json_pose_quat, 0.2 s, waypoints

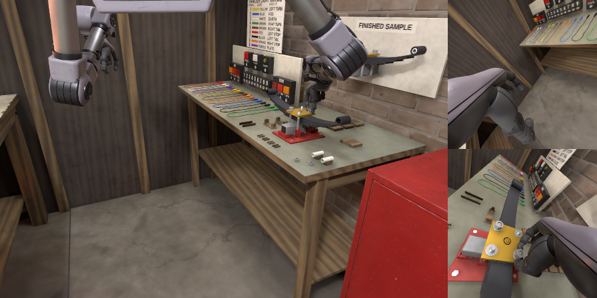R 437 -512 983, -1 1 -100, 100 4 -1, 10, tips 14 29 124, 22 64 125, 5 44 66, -12 41 59, -27 39 53. L 441 300 1143, 0 0 -100, -100 1 0, 38, tips 15 -10 115, 24 -82 117, 5 -43 74, -11 -40 66, -27 -38 59. Base. Camera -771 -140 1353, 91 -1 -41, -1 -100 -1
{"right": {"position": [0.437, -0.512, 0.983], "rotation": [0.006, -0.693, -0.721, 0.002], "gripper": 0.010, "thumb": [0.014, 0.029, 0.124], "index": [0.022, 0.064, 0.125], "middle": [0.005, 0.044, 0.066], "ring": [-0.012, 0.041, 0.059], "little": [-0.027, 0.039, 0.053]}, "left": {"position": [0.441, 0.300, 1.143], "rotation": [0.000, -0.705, 0.710, 0.000], "gripper": 0.038, "thumb": [0.015, -0.010, 0.115], "index": [0.024, -0.082, 0.117], "middle": [0.005, -0.043, 0.074], "ring": [-0.011, -0.040, 0.066], "little": [-0.027, -0.038, 0.059]}, "base": [0.000, 0.000, 0.000]}

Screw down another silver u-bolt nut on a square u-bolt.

{"right": {"position": [0.438, -0.512, 0.984], "rotation": [0.009, -0.528, -0.849, -0.002], "gripper": 0.012, "thumb": [0.014, 0.028, 0.125], "index": [0.022, 0.065, 0.126], "middle": [0.005, 0.044, 0.072], "ring": [-0.012, 0.040, 0.064], "little": [-0.027, 0.038, 0.058]}, "left": {"thumb": [0.016, -0.010, 0.115]}}
